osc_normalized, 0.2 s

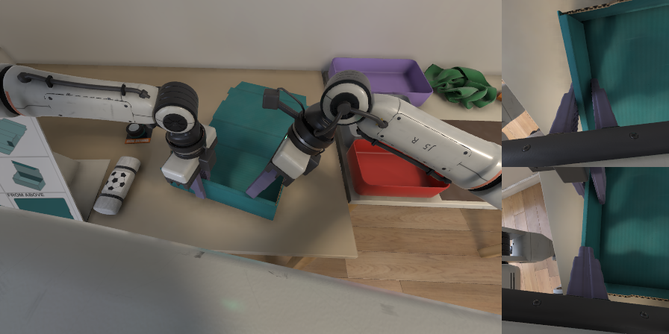R 348 52 107, -22 45 -87, 92 -20 -33, 0. L 359 182 37, -5 1 -100, 99 -16 -5, 18. Base. Head 12 58. Camera 136 14 543, 52 11 -85, 21 -98 0

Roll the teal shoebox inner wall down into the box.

[0.004, 0.001, 0.000, 0.000, 0.000, 0.000, 0.99, 0.004, 0.000, -0.001, -0.003, 0.004, 0.005, 0.83, 0.000, 0.000, 0.000, 0.000, 0.000]
